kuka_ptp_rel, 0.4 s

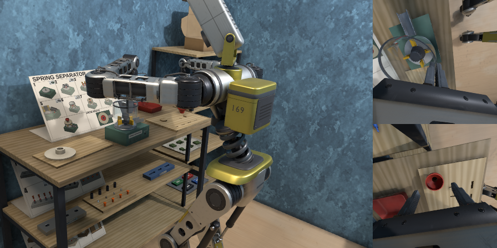R joints 86 44 -88 46 -92 88 -92, 565 -427 103, 0 0 -100, -100 -7 0, 79. L joints 87 30 -81 97 89 -97 -46, 448 98 158, 0 0 -100, -92 40 0, 4. Torso joints 386. Base. Camera -536 1004 573, 56 -76 -33, -79 -61 8

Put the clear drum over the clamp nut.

R: PTP_REL {A1 0.00, A2 -0.03, A3 0.00, A4 -0.05, A5 0.00, A6 0.00, A7 -0.02}
L: PTP_REL {A1 -1.70, A2 1.13, A3 -0.73, A4 -0.85, A5 -1.65, A6 1.42, A7 -15.74}
L: GRIP(0.0)
